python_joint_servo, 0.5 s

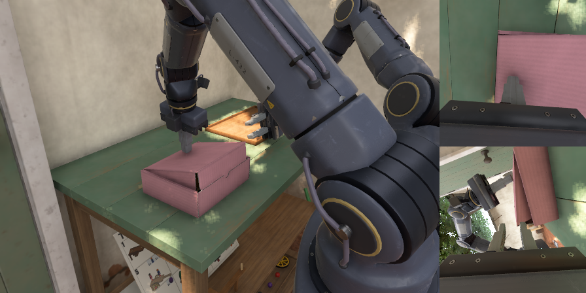R joints 36 50 5 99 53 82 -49, 436 -176 111, 8 100 -4, -23 -2 -97, 26. L joints -19 49 6 85 -22 43 -55, 534 -18 90, 13 -21 -97, -99 1 -14, 0. Torso joints 530. Base. Camera 37 538 427, 53 -74 -41, -82 -58 0
right.servo_j([0.631, 0.869, 0.092, 1.722, 0.926, 1.430, -0.850])
right.gripper.move(0.026)
left.servo_j([-0.325, 0.859, 0.105, 1.489, -0.377, 0.755, -0.958])
left.gripper.move(0.000)
torso.move(0.530)
base.move(0.000, 0.000, 0.000)

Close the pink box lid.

left.servo_j([-0.324, 0.871, 0.099, 1.503, -0.383, 0.730, -0.952])
left.gripper.move(0.001)
